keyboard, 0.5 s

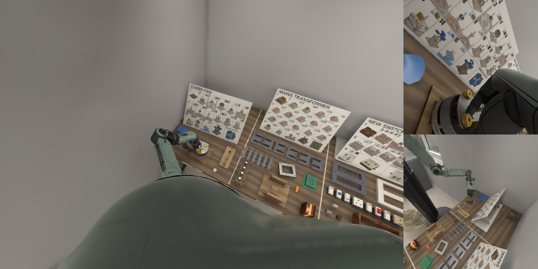R -42 898 480, 39 89 -24, 72 -14 68, 12, tips 17 32 148, 22 75 149, 8 53 80, -14 51 71. Base. Head -17 57. Camera 1001, 0 84 54, 100 0 0

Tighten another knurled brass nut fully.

> a1 r1 q23 z2 thumb 0 1 0 index -1 1 0 middle 0 0 2 ring 0 0 1
